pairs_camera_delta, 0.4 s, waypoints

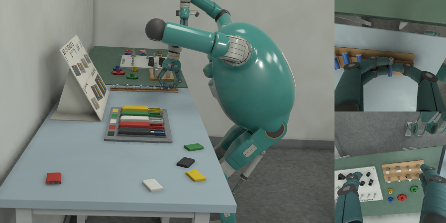R 88 -431 2495, -6 95 29, -2 29 -96, 126, tips 0 -75 146, 12 74 147, -12 74 147. L 2 -118 2185, -18 95 27, 98 13 17, 4, tips 0 12 129, 12 -10 131, -12 -10 130. Base. Camera 537, 6 -96 -29

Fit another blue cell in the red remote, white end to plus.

L: position x=+0 y=-26 z=-18 rotation rx=+0.4 ry=-1.4 rz=-0.5 grip=-4 thumb thumb_x=+0 thumb_y=-5 thumb_z=-3 index index_x=+0 index_y=+3 index_z=-2 middle middle_x=+0 middle_y=+3 middle_z=-1 | base forward=+0 left=+0 turn_left=+0.0
